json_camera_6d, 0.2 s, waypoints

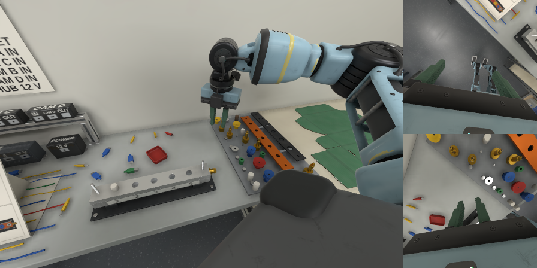R 57 -40 527, 0 77 64, 91 26 -31, 27. L -399 154 51, 0 77 64, 77 -41 49, 110. Base. Head -40 40. Camera 442, 0 -77 -64
{"right": {"position": [0.057, -0.040, 0.527], "rotation": [0.405, -0.583, 0.704, 0.914, 0.262, -0.309], "gripper": 0.027}, "left": {"position": [-0.399, 0.154, 0.051], "rotation": [-0.642, -0.493, 0.587, 0.766, -0.414, 0.491], "gripper": 0.110}, "base": [0.000, 0.000, 0.000], "head": [-0.696, 0.698]}

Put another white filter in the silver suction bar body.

{"right": {"position": [0.102, -0.059, 0.553], "rotation": [0.406, -0.585, 0.702, 0.914, 0.260, -0.311], "gripper": 0.027}, "left": {"position": [-0.399, 0.154, 0.051], "rotation": [-0.642, -0.493, 0.587, 0.766, -0.414, 0.491], "gripper": 0.110}, "base": [0.000, 0.000, 0.000], "head": [-0.695, 0.698]}
